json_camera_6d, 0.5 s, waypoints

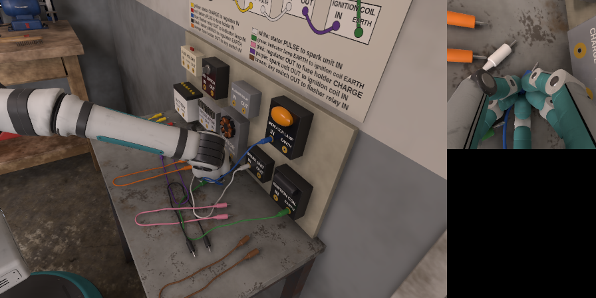R -32 55 826, 2 20 98, 92 38 -9, 8, tips 0 -12 146, 13 -5 146, 8 9 146, -6 10 145, -11 -5 145. Base. Camera 553, 5 -80 -59
{"arm": {"position": [-0.032, 0.055, 0.826], "rotation": [0.394, -0.901, 0.181, 0.919, 0.383, -0.095], "gripper": 0.008, "thumb": [0.000, -0.012, 0.146], "index": [0.013, -0.005, 0.146], "middle": [0.008, 0.009, 0.146], "ring": [-0.006, 0.010, 0.145], "little": [-0.011, -0.005, 0.145]}, "base": [0.000, 0.000, 0.000]}

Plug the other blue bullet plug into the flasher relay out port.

{"arm": {"position": [-0.032, 0.055, 0.826], "rotation": [0.395, -0.900, 0.182, 0.919, 0.384, -0.093], "gripper": 0.000, "thumb": [0.000, -0.006, 0.143], "index": [0.004, -0.001, 0.140], "middle": [0.001, 0.002, 0.141], "ring": [-0.002, 0.001, 0.140], "little": [-0.003, -0.002, 0.141]}, "base": [0.000, 0.000, 0.000]}
